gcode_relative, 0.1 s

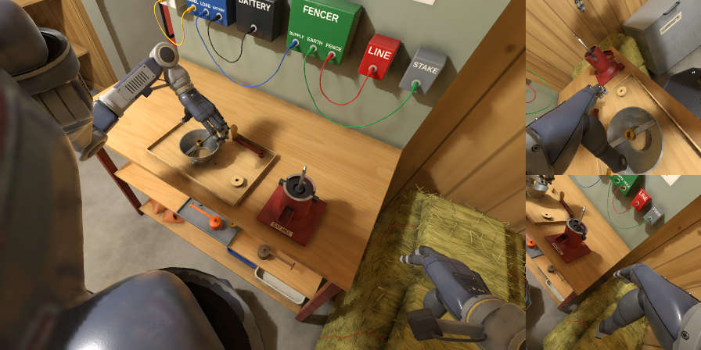R 410 -330 264, 0 0 -100, 77 64 0, 96, tips 15 -12 123, 21 106 124, 4 106 125, -13 107 122, -28 104 102. L 365 339 130, -1 -1 -100, -29 96 -1, 96, tips 15 33 110, 21 -127 110, 4 -127 111, -13 -128 108, -29 -120 89. Base. Camera 128 -234 732, 39 44 -81, 79 -62 5

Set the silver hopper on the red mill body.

T2 G91 G1 X-1.8 Y4.8 Z-2.4 A0.1 B-0.2 C-0.1 S96.0
